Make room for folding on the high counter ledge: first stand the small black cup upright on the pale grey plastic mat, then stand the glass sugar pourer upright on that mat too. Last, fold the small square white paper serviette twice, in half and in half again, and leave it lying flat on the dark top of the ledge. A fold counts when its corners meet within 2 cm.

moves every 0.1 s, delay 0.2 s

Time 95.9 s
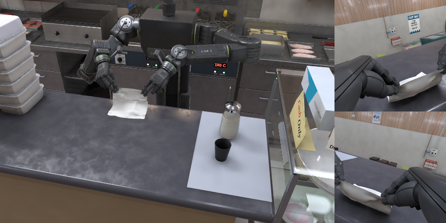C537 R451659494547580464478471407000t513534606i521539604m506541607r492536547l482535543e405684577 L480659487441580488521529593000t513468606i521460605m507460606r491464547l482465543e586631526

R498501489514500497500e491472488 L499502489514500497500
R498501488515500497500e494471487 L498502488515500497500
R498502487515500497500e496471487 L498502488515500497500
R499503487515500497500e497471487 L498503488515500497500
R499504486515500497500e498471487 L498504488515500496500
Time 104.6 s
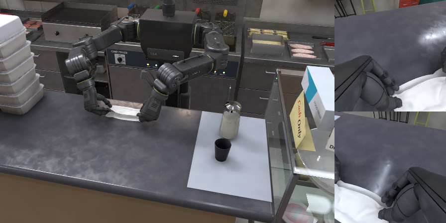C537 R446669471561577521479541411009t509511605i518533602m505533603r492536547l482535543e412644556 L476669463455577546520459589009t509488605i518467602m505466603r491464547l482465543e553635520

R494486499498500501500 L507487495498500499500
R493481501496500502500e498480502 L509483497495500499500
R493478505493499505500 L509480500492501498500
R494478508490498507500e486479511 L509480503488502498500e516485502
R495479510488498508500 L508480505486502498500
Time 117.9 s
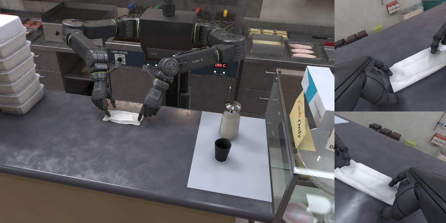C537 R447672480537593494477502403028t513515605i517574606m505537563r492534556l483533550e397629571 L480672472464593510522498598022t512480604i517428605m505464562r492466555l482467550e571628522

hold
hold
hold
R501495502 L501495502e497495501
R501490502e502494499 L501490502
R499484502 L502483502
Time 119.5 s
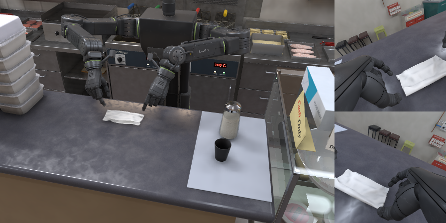C537 R443660480537593494477502403027t513515605i518574605m505537563r492534556l483533550e396624573 L484660471464593510522498598022t512480604i518428605m505464562r492466555l482467550e573622524

hold
R497498502t500504500i495493500l499500500 L499498502499504498500t500513500i495500500
R493496503499499500500i495488500 L497497502498508495500t500519500i495495500
R488495504i496487500 L493497502497513492500t500518500i496493500
R485494506499500500500t500503499i499497500 L491496501496516491500
R483494508499500500500t501516496i501488497m500500498r500500498l501500498 L489496501495518490500
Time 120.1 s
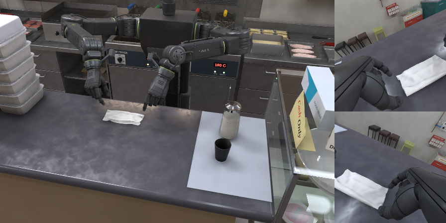C537 R442659481537593493477502403020t513518605i513565605m505537563r492534556l482533550e395624574 L484659471467594511527498596037t512494605i513425606m505464562r492466555l482467550e572622524

R483494509499500499500t500499500i500498500m499500500r499500500l501500500 L489496501495519490500
R484494509499500499500t500509498i501487498m500500499r500500499l500500499 L490497501495519490500
R484494508499500499500t499493501i499502501m500500501r500500501l500500501 L490498501494519491500
R485493509499500499500 L489498502493519492500
R485493510499500499500 L489498502493519492500
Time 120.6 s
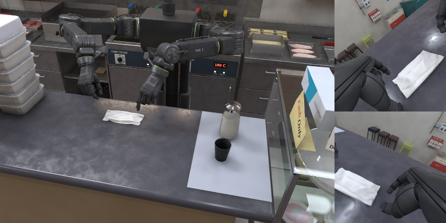C537 R435657483538592492477501403006t513526603i513554604m505537562r492533555l482533549e392625579 L480658471483598511550499587046t512501604i513421605m505464562r492466555l482467550e565622523

R484493511499500498500t500497501 L489498502493520493500
R483494511 L489499502493520493500
R482495510499500498500 L488500502493520494500
R483496510499500498500 L488500503493520495500
R484496511499500497500 L488500503492520495500
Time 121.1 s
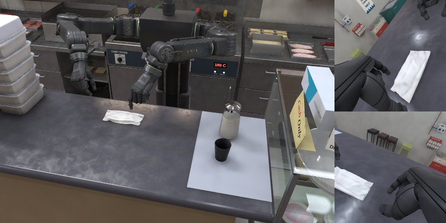C537 R428655487540591491478500403015t512520604i512558605m505537562r492533556l482533550e388627584 L475658471496600504572500569046t512501604i513421605m505464562r492466555l482467550e558623522

R485495512500500497500 L489500503492520496500e486503500
R486495512499500496500e494502513 L488501503492520496500
R486496513499500496500 L489501502492520496500
R487497512499500495500 L488502502492521497500
R488498512499500496500 L488503502491521497500
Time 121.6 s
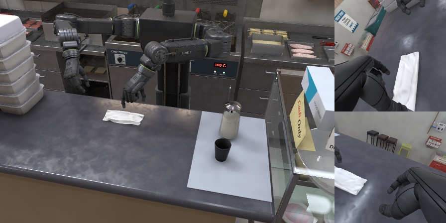C537 R422653491543589489477500403015t512520604i512558605m505537562r492533556l482533550e385628590 L470659471503600494589500546046t512501604i513421605m505464562r492466555l482467550e553625522

R491498509499500496500 L488504502491521498500
R494499507 L487504502491520498500
L488505502492520498500
L487506503492520499500
L488506502492521499500
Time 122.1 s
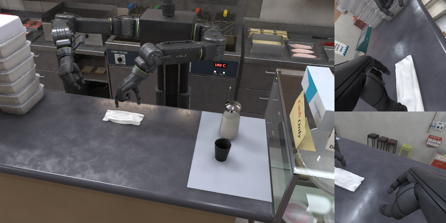C537 R417653495548587488477499403015t512520604i512558605m505537562r492533556l482533550e383630595 L464660471503598481598501519046t512501604i513421605m505464562r492466555l482467550e548628521

L488507502492520500500
L489506501492519500500
L491506501493516500500
L494504502495513500500
L497503502496509500500
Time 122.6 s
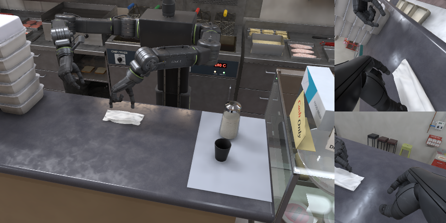C537 R417653495548587488477499403015t512520604i512558605m505537562r492533556l482533550e383630595 L458663471497595470600500490046t512501604i513421605m505464562r492466555l482467550e542633522

L499508501e496504500
L501514501499503501500
L502517501
L503516502
L502514502500500500500
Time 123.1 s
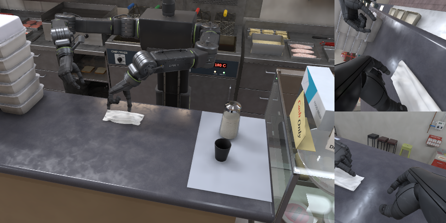C537 R417653495548587488477499403015t512520604i512558605m505537562r492533556l482533550e383629595 L456667471493594467598500480046t512501604i513421605m505464562r492466555l482467550e542635521

L501511502
L501509501
L501506501
hold
hold
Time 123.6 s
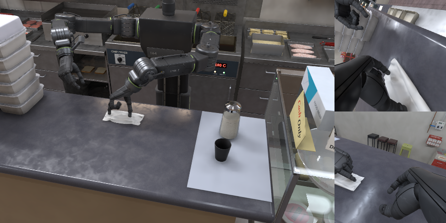C537 R417653495548587488477499403015t512520604i512558605m505537562r492533556l482533550e383629595 L456672471493594467598500480046t512501604i513421605m505464562r492466555l482467550e542638521

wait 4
R502499501
hold
hold
L502499502501497500500
R502499501 L502500502502494501500
L502500502503490501500
L503499502504487500500
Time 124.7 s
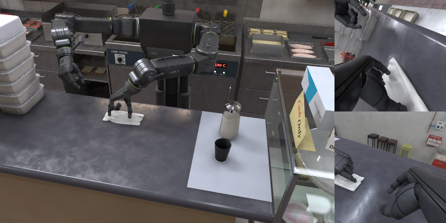C537 R417653495548587488477499403015t512520604i512558605m505537562r492533556l482533550e383629595 L456672471494594467598500481046t512501604i513421605m505464562r492466555l482467550e542638521

L503499502505484500500
L503499502506483500500
L503499503506483500500e499491502
L503499503506483500500
L503499503505483501500
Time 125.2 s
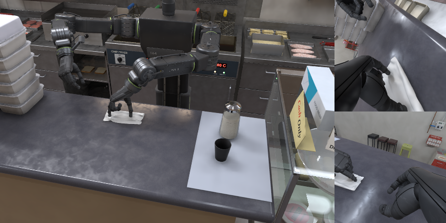C537 R417653495548587488477499403015t512520604i512558605m505537562r492533556l482533550e383629595 L457672471500596474600501503046t512501604i513421605m505464562r492466555l482467550e543635521

L504498503505483501500
L505498503505483501500
L505498503506483502500
L504499503505483502500
L504500503505483502500
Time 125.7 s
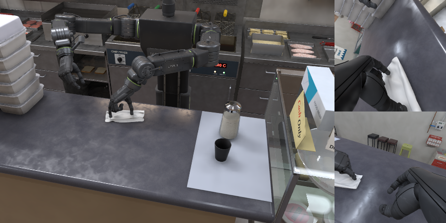C537 R417653495548587488477499403015t512520604i512558605m505537562r492533556l482533550e383630595 L458672472505598481597500525046t512501604i513421605m505464562r492466555l482467550e544632521

L504500503505483502500
L505499504505483503500
L506499504505484503500
L506499504505484503500e502492501
L505499504505483503500
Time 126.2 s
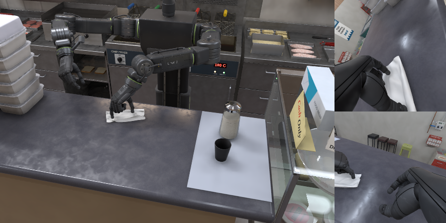C537 R417653495548587488477499403015t512520604i512558605m505537562r492533556l482533550e383630595 L459672473505599490587501549046t512501604i513421605m505464562r492466555l482467550e546630521

L505499504505483503500
L505499504504483504500
L505500503504483504500
L505500503504483504500
L505499503504483504500
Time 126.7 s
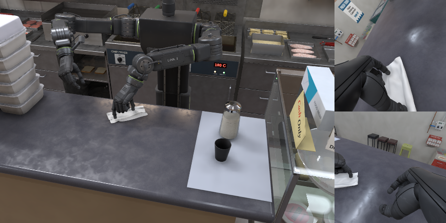C537 R417653495548587488477499403015t512520604i512558605m505537562r492533556l482533550e383629595 L461672474502600497575500567046t512501604i513421605m505464562r492466555l482467550e547627522

L506499504504483504500
L506499505503483505500
L506499505503483505500
L505500505503483505500e501494502
L505499505503484505500
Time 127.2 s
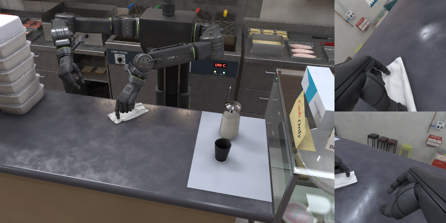C537 R417653495548587488477499403015t512520604i512558605m505537562r492533556l482533550e383629595 L462672476496600502556500583046t512501604i513421605m505464562r492466555l482467550e549625522

L505499504502483505500
L506499505502483505500
L507499504502483505500
L506499504502486505500
L506499503501488504500
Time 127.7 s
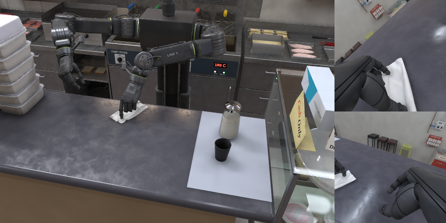C537 R417653495548587488477499403015t512520604i512558605m505537562r492533556l482533550e383630595 L463672477488599504535500594046t512501604i513421605m505464562r492466555l482467550e550622523

hold
L503499502500496501500
hold
hold
hold
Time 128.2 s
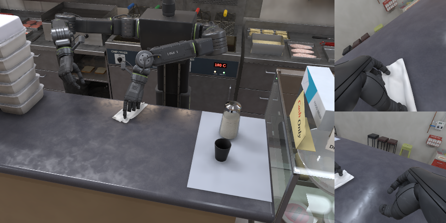C537 R417653495548587488477499403015t512520604i512558605m505537562r492533556l482533550e383630595 L465672478483599504523500597046t512501604i513421605m505464562r492466555l482467550e550622523

L502500502
L502500502499500501500
L502500503499498501500
L502499504499497501500
L502499505500495501500
L502499506500493502500
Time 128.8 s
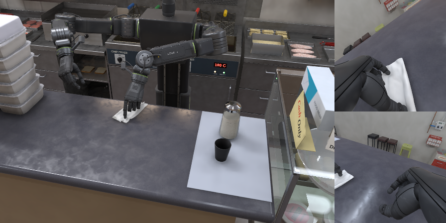C537 R417653495548587488477499403015t512520604i512558605m505537562r492533556l482533550e383630595 L465672478483598503521501598046t512501604i513421605m505464562r492466555l482467550e551622523

L502499507500492502500
L503499507500492502500
L503499507500492502500
L503500507500491502500e496496502
L502500507500491502500
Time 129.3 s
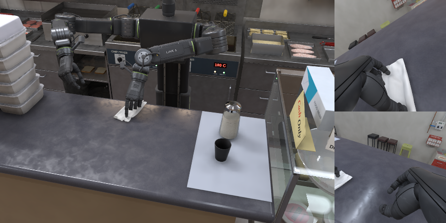C537 R417653495548587488477499403015t512520604i512558605m505537562r492533556l482533550e383630595 L465672480480598501511502599046t512501604i513421605m505464562r492466555l482467550e551621523

L502500507500491502500
L502500507500492502500
L503499507500492502500
L503499506500491502500
L503499506500491503500
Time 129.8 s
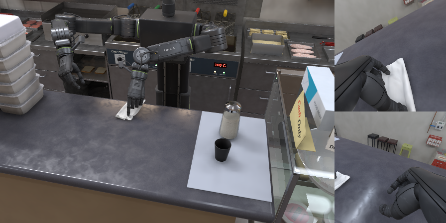C537 R417653495548587488477499403015t512520604i512558605m505537562r492533556l482533550e383630595 L465672483477597498499502600046t512501604i513421605m505464562r492466555l482467550e550619524

L503499506500492502500
L503499506500494502500
hold
hold
hold
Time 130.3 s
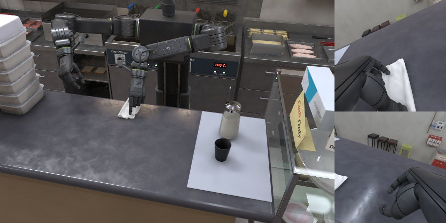C537 R417653495548587488477499403015t512520604i512558605m505537562r492533556l482533550e383630595 L466672484475597496488501599046t512501604i513421605m505464562r492466555l482467550e549619524

hold
L501489501498502501500
L501480501496504503500
L502476502492508505500
L504478505489510507500e520491502
L505483508486511508500
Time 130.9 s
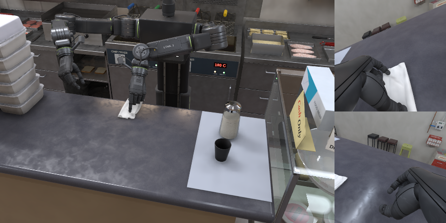C537 R417653495548587488477499403015t512520604i512558605m505537562r492533556l482533550e383630595 L466668484472596493492505600046t512501604i513421605m505464562r492466555l482467550e551617524

L505487512485511508500
R502499501 L504492511489508506500
hold
hold
hold
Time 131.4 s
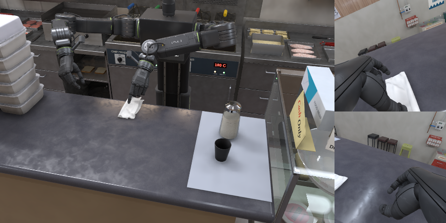C537 R417653495548587488477499403015t512520604i512558605m505537562r492533556l482533550e383630595 L467663487462590482503521598046t512501604i513421605m505464562r492466555l482467550e559615525

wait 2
Lm500500501
Lt500502500i502497500m499499510
Lt500506500i504493500m499488529
Lt500508499i505491499m499469539
Lt500507499i505494499m501452531
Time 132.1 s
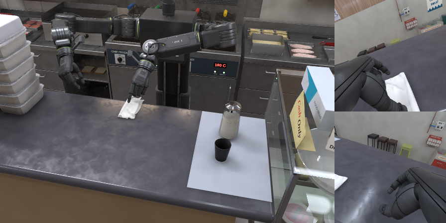C537 R417653495548587488477499403015t512520604i512558605m505537562r492533556l482533550e383630595 L467662487461590482503521598051t512503605i515417606m504463575r492466555l482467550e560615525

Lm501464515
Lm501476502
Lm500489499
hold
L502499502498500501500t500493501i500503501m500503499
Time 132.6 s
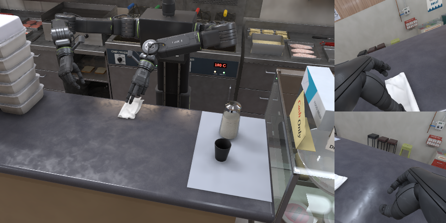C537 R417653495548587488477499403015t512520604i512558605m505537562r492533556l482533550e383630595 L467663487461590482503521598080t512510603i520411604m505413606r492466555l482467550e560615525

L502498508493503503500t500487501i500509501m500510500
L504498515488505505500t500485501i500512501m500512500
L506497520484508507500t500488500i500511500m500512500
L508497522482508508500t500495500i500509500m500512500e516507499
L508498522482509508500t500494500i500509500m500505500
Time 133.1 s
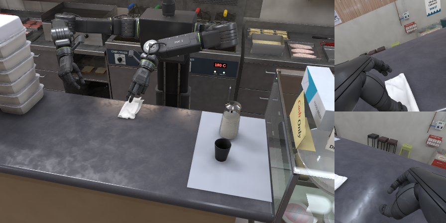C537 R417653495548587488477499403015t512520604i512558605m505537562r492533556l482533550e383630595 L467662489458587476506530595062t512497605i519422606m505422605r492466555l482467550e563616525

L507500522482508507500i500503500m500505500
L506502522481508507500i500503500
L505504522481508507500t500496500i500500499m500503500
L505505523481508507500t501488498i500505499m500506498r500500498l500500498e506518496
L506505523481508507500t500497500i500501500m500502500r500499500l500501500
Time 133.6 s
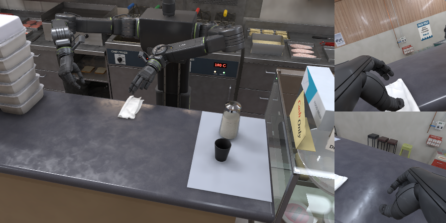C537 R417653495548587488477499403015t512520604i512558605m505537562r492533556l482533550e383629595 L469662498444572459512556582044t512489605i519431606m505432605r492466555l482467550e568621524

L506506522480507507500t500503500m500499500r500500501
L506507521480507507500r500500501l500500501e502528494
L505508519480506506500e504538494
L504510517480505506500e510556495
Re501502497 L505514513479503505500e512567498
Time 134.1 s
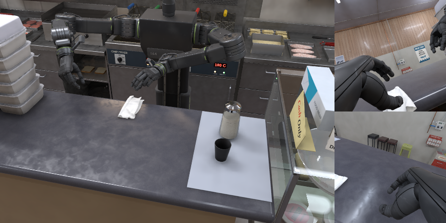C537 R417652495548587488477499403015t512520604i512558605m505537562r492533556l482533550e383629595 L471663506434553448513577562043t512488604i519432606m505433605r492466556l482467550e570630522

L505518510479501505500e511568502
L505523508480500505500e506560505
L503525507483500504500e503551506
L502522506487500503500
L501516504491500502500e501529506
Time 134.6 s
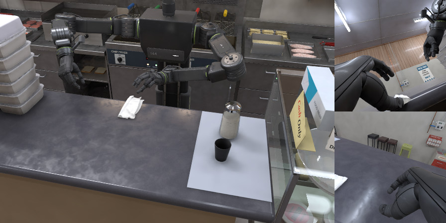C537 R417653495548587488477499403015t512520604i512558605m505537562r492533556l482533550e383630595 L472669510429535438509591540043t512489604i519432606m505433605r492466556l482467550e573655522

L501509502494500501500
L501504501497500501500
hold
hold
hold
